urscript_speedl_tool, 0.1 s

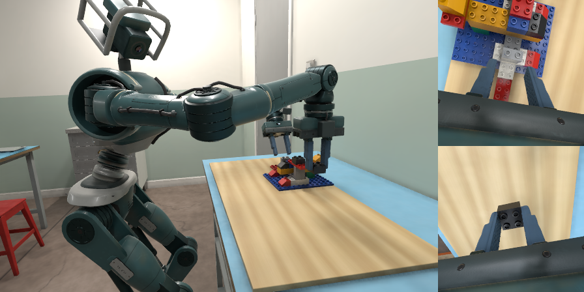R 239 184 599, 0 100 1, 99 0 16, 31. L 232 226 916, 8 85 -52, -99 0 -15, 42. Base. Camera 325, -1 21 98, 100 5 0

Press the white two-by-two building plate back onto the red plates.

speedl(in_tool([0.000, 0.000, 0.000, 0.00, 0.00, 0.00]), a=5) # right
rq_move(255) # right
speedl(in_tool([-0.027, 0.000, 0.018, 0.02, -0.89, 0.01]), a=5) # left
rq_move(157) # left
set_base([0.000, 0.000, 0.00])
